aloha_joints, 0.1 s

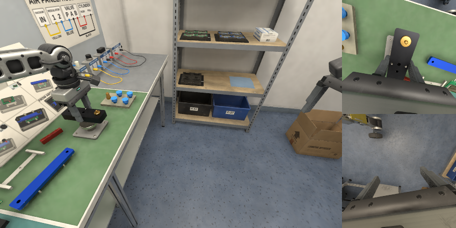R joints -5 122 7 114 -60 78 -79, 351 -370 206, 0 0 -100, 97 24 0, 110. L joints 97 41 -106 67 -81 81 -77, 555 303 83, 0 0 -100, -98 19 0, 48. Torso joints 405. Base. Head -2 40. Camera 125 -3 437, 76 -2 -65, -3 -100 0
[1.687, 0.718, -1.845, 1.167, -1.411, 1.422, -1.339, 0.43, -0.095, 2.126, 0.124, 1.994, -1.051, 1.360, -1.378, 1.00, 0.405, 0.000, 0.000, 0.000, -0.033, 0.704]

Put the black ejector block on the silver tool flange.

[1.686, 0.715, -1.845, 1.163, -1.410, 1.424, -1.341, 0.34, -0.093, 2.125, 0.123, 1.995, -1.051, 1.361, -1.378, 1.00, 0.405, 0.000, 0.000, 0.000, -0.033, 0.704]
